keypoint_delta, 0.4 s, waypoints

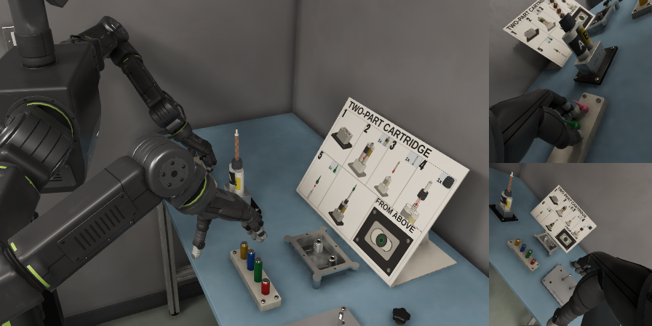R -32 489 601, 0 100 0, 85 0 53, 81, tips 13 -10 103, 18 89 104, 3 90 105, -11 90 102, -24 88 86. L -129 738 1235, 0 100 0, -100 0 9, 21, tips 13 -22 105, 20 -56 106, 5 -56 106, -8 -34 55, -18 -32 50. Camera 772, 0 50 87, 100 0 0

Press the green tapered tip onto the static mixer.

Rt500500500 L500500500515500499485500501t500493500i500509500m500509500r500500500l501500499
